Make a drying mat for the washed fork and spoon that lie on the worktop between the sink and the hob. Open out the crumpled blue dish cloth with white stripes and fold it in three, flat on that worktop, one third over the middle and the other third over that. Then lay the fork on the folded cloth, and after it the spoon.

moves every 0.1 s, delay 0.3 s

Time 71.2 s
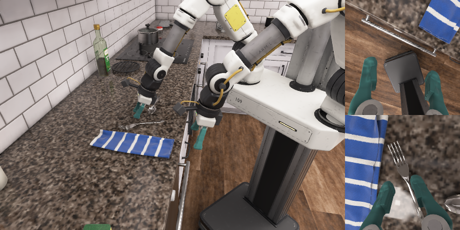C534 R465623437457590492480499598024e533513452 L519606379477597501496498600072e593507381

hold
hold
hold
R500509498 L502499499
R498519497499500501500
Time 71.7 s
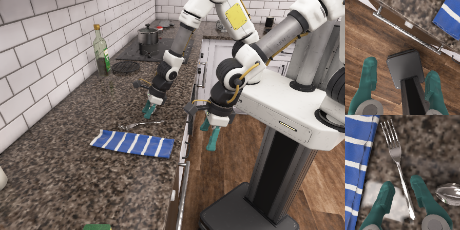C534 R472626440455589488473499596024e534512453 L524602374479598499491499600072e598505381

R497524496
R497521497
R500516498
R501510500
R502504500
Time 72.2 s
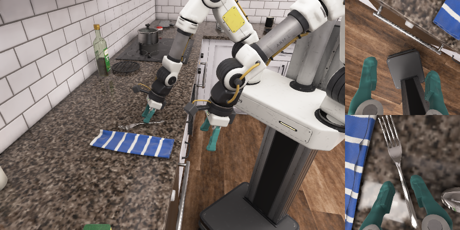C534 R471632439455588487473500596024e529516450 L524602373479598499491499600072e598505381

hold
hold
R502502500500500499500
hold
hold
